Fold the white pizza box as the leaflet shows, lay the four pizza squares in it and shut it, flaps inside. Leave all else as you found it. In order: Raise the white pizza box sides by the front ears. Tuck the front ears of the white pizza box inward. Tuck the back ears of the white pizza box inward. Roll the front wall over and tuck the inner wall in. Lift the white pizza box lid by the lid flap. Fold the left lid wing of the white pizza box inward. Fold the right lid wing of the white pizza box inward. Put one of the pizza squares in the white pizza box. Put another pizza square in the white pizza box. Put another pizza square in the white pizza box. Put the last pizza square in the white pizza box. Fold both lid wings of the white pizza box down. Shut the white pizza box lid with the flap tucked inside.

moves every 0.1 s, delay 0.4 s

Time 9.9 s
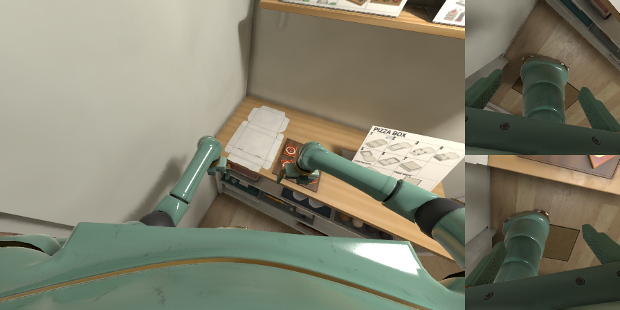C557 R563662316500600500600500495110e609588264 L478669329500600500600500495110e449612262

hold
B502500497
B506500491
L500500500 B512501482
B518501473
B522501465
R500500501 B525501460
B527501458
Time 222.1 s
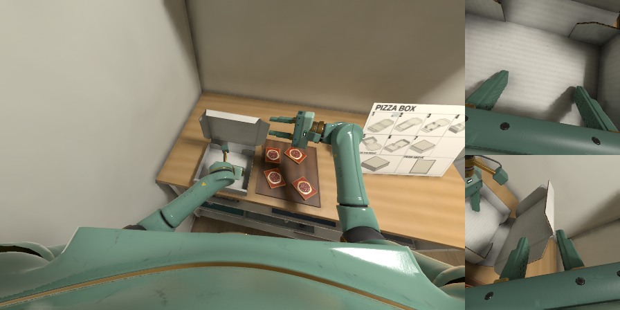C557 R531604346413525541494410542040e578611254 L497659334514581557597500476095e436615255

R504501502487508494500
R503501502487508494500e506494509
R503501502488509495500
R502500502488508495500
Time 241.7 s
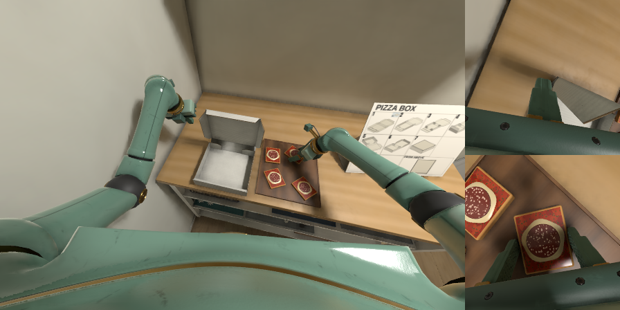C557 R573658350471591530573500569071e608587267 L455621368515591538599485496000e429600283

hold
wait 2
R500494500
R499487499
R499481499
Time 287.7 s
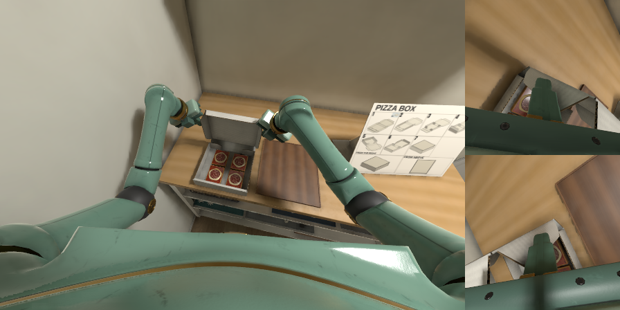C557 R529620350483587546582538457000e581600273 L466620364534584542589456515000e435605277

R494500500 L505499498
L504499498
L503499499
hold
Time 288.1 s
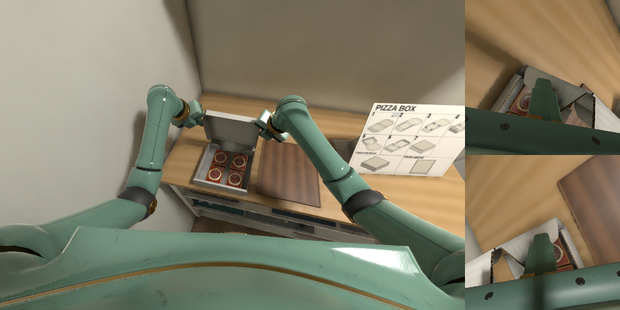C557 R527620350483587545582538457000e579600274 L468620364534584542589457515000e436605277

hold
hold
R498499499 L501499499
R498500496 L500500497
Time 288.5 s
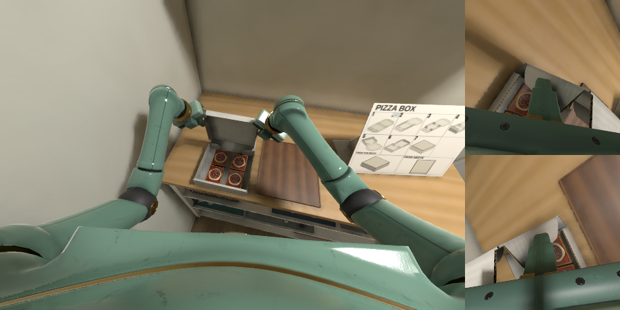C557 R525620350483587546582538457000e578600274 L469620363534584542589457515000e437606277

R497500494 L500500495
R498500493 L499500494
R498500493 L499500494
R498500494 L499501493
R498501494 L500501493
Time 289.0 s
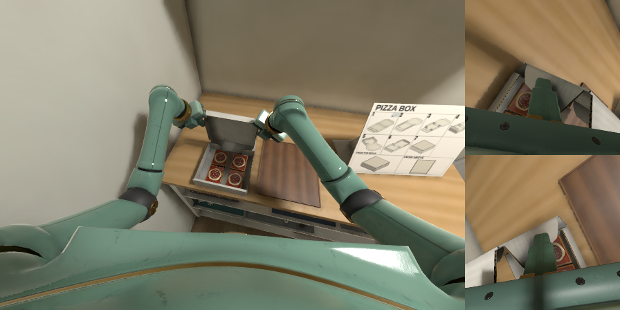C557 R525620349483587546582538457000e578600274 L469620363534584542589457515000e436606276

R497500494 L500501493
R497500494 L500501493
R497501494 L500501493
R498501494 L500502493
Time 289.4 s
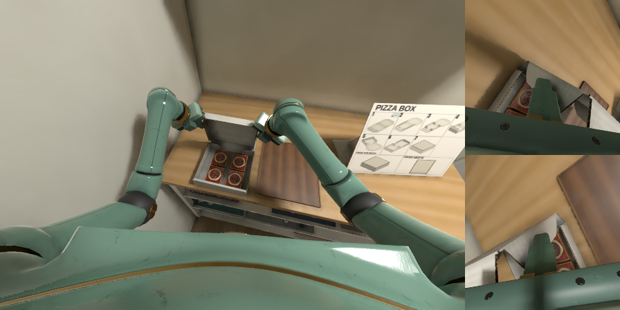C557 R525621347483587546582538457000e579601273 L468620361534584542589457515000e436607274

R498501494 L500501493
R498501494 L500501493
R497501494 L500501494
R497502493 L500501494
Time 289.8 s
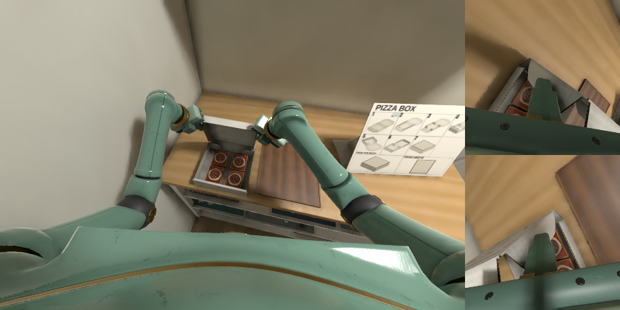C557 R524621345483587546582538457000e579602271 L468621358534584542589457515000e435608272

R497502493 L500501494
R497502493 L500501494
R498502494 L500501494
R498502494 L500501494
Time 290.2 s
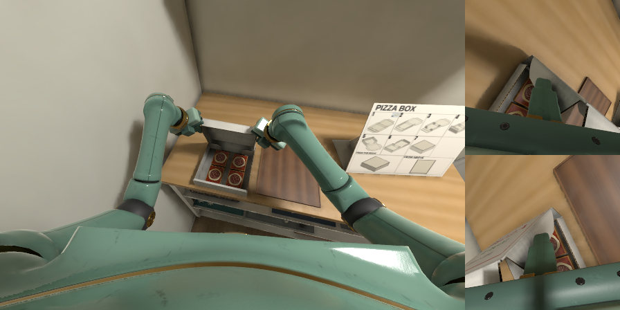C557 R524622342483587546582538457000e579603270 L467622356534584542589457515000e435609270

R498502494 L500501494
R497502494 L500502494
R497502494 L500502494
R497502494 L500502494
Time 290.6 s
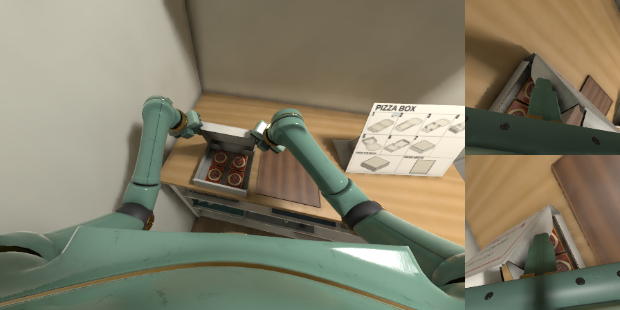C557 R523622340483587546582538457000e579604268 L467622353534584542589457515000e434610268

R498502494 L500502494
R498502494 L501502494
R498502494 L500502494
R497502493 L500502494
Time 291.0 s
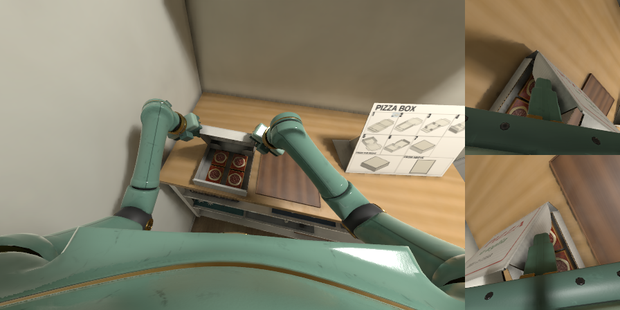C557 R523623338483587546582538457000e579605267 L466623351534584542589457515000e434611266

R497502494 L500502494
R497502494 L500502494
R498502494 L500503494
R498503494 L500504495
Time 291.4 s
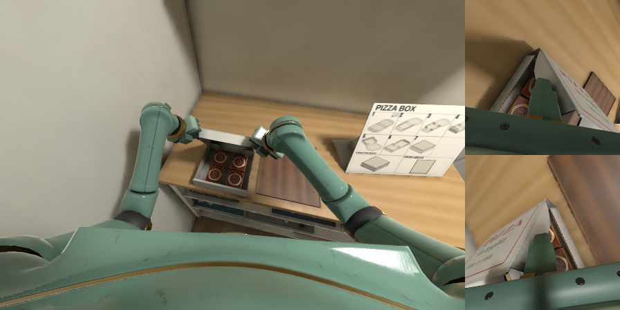C557 R522624336483587546582538457000e579606265 L466624349534584542589457515000e433612264

R498503495 L500504495
R498503495 L500504494
R498503495 L500504494
R498503495 L499504494
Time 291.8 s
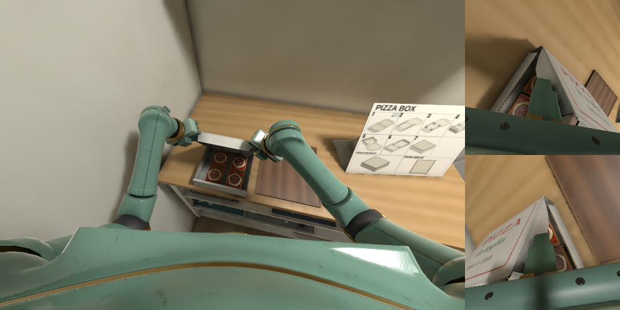C557 R522625333483587546582538457000e579606264 L465625347534584542589457515000e433613261

R498503495 L499503495
R498503495 L499503495
R498503495 L500503495
R498504495 L500503495
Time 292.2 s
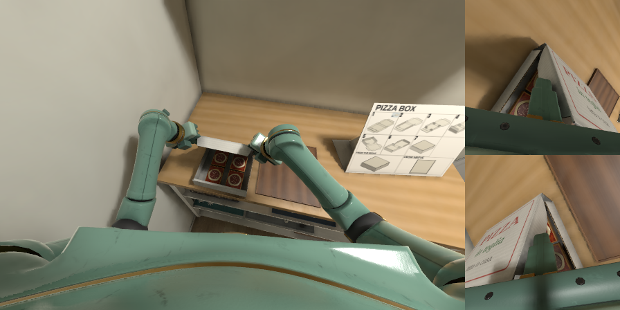C557 R521627331483587545582538457000e580607262 L465627345534584542589457515000e432613259

R498504495 L500503495
R498503496 L500502496
hold
hold
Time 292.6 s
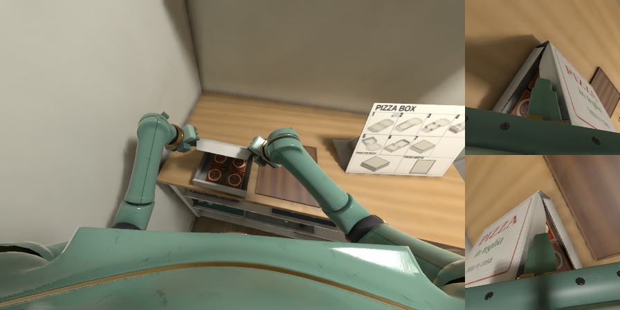C557 R521628330483587546582538457000e580608260 L464628343534584542589457515000e431614257

hold
hold
hold
R498500497e501499502 L500500498
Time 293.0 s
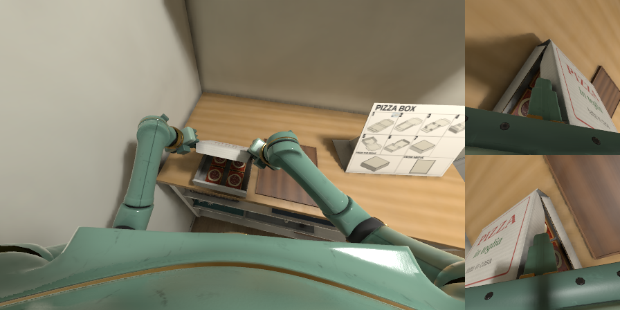C557 R520629328483587546582538457000e580608259 L464629342534584542589457515000e431614255

R497500496 L500500496
R497501495 L500501495
R497502494 L500502494
R498503494 L500503494
R498504494 L499504495
R498505494 L500505495
